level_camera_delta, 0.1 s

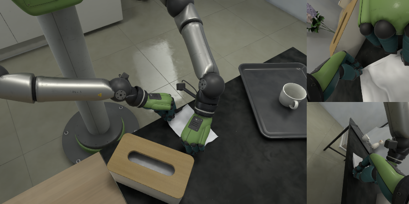R 48 682 454, 31 93 -17, 93 -26 27, 0, tips 14 39 125, 23 48 125, 6 48 126, -10 43 56, -22 42 51. L 126 687 330, 21 96 -18, 65 0 76, 0, tips 16 -40 125, 24 -49 125, 5 -47 125, -10 -43 56, -22 -42 51. Camera 708, 0 80 61, 100 1 0

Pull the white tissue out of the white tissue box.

R500500500t502508497i500503501m500501498r500500503l501499500 L500501500500500500501t500495498i499499500m501498499r500501502l500500502
